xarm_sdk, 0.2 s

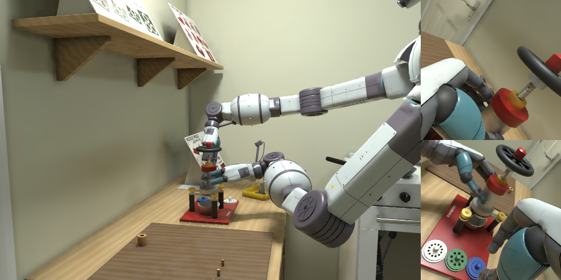R 836 -313 168, 0 0 -100, -5 100 0, 15, tips 22 33 153, 23 83 155, 9 54 93. L 767 -130 149, 91 -22 -35, -23 -97 0, 42, tips 22 -26 153, 34 -88 155, 9 -89 154. Base. Camera 282 1089 457, 37 -92 -12, -93 -37 -1
right.set_servo_cartesian([835.6, -312.6, 167.6, 179.9, -0.1, -177.4])
right.set_gripper_position(109)
right.move_thumb(21.7, 33.1, 152.9)
right.move_index(22.9, 83.5, 154.7)
right.move_middle(8.7, 54.0, 93.1)
left.set_servo_cartesian([767.0, -129.5, 148.8, 179.7, -69.7, -13.1])
left.set_gripper_position(303)
left.move_thumb(21.6, -25.7, 153.2)
left.move_index(33.9, -88.1, 155.0)
left.move_middle(8.9, -88.8, 154.1)
base.move(0.0, 0.0, 0.0)

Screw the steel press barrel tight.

right.set_servo_cartesian([836.1, -312.7, 167.9, 179.9, -0.1, -177.4])
right.set_gripper_position(107)
right.move_thumb(21.5, 33.1, 152.8)
right.move_index(22.8, 83.7, 154.7)
left.set_servo_cartesian([768.4, -129.5, 149.0, 180.0, -70.2, -22.9])
left.set_gripper_position(195)
left.move_thumb(24.6, -60.7, 143.2)
left.move_index(31.9, -67.1, 150.0)
left.move_middle(7.8, -70.8, 149.1)
base.move(0.1, 0.1, 0.0)
